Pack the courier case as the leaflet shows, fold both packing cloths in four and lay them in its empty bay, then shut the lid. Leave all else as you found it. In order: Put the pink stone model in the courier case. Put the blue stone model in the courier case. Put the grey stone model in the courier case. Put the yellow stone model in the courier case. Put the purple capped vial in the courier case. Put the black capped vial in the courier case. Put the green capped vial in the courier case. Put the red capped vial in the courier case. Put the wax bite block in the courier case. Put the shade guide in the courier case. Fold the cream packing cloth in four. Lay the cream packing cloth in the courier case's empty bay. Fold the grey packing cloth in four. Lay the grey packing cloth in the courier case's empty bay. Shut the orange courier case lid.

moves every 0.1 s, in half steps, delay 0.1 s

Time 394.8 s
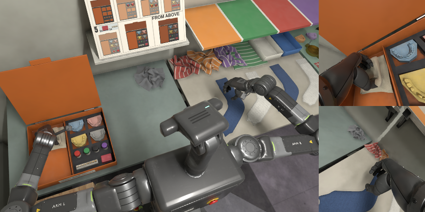C559 R606735411500600500443500582035t515522624i521572625m504572625r487572622l472574609e671697333 L387769358499600500558500419047t516484624i521423625m504422625r488422622l472420609e406700262

L492502499
Lt498499500
hold
hold
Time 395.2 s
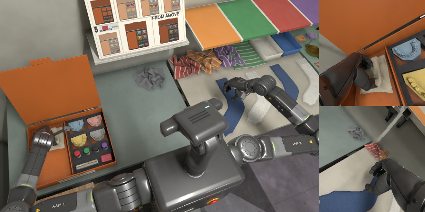C559 R606735411500600500443500582035t515522624i521572625m504572625r487572622l472574609e671697333 L386769358499600499558500419046t515484624i521423625m504422625r488422622l472420609e406699262

Lt497513500
hold
hold
Lt499508499
hold
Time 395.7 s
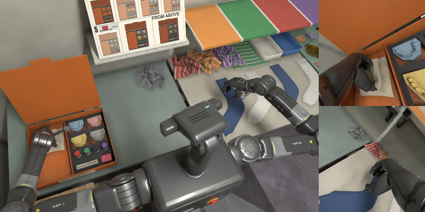C559 R606735411500600500443500582035t515522624i521572625m504572625r487572622l472574609e671697333 L386769358499600499558500419056t512494625i521423625m504423625r488422622l472420609e406699262

hold
hold
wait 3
Lt508503501
hold
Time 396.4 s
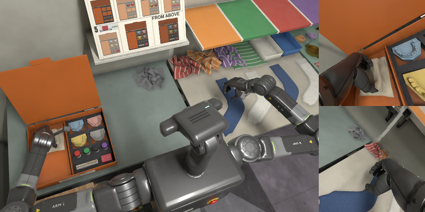C559 R606734411500600500443500582035t515522624i521572625m504572625r487572622l472574609e671697333 L386769358499600500558500419059t512497624i521423625m504423625r488422622l472420609e406699262

Lt508503500
Lt508502500
Lt508502500
Lt507502500
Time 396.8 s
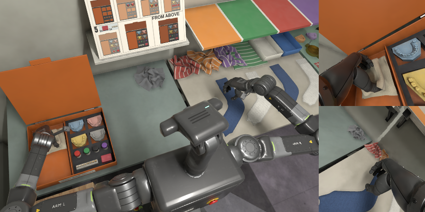C559 R606734411500600500443500582035t515522624i521572625m504572625r487572622l472574609e671697333 L386769358499600499558500419062t521500625i521423625m504423625r488422622l472420609e406699262

Lt507501499
Lt507501499
Lt506501499
Lt506501499
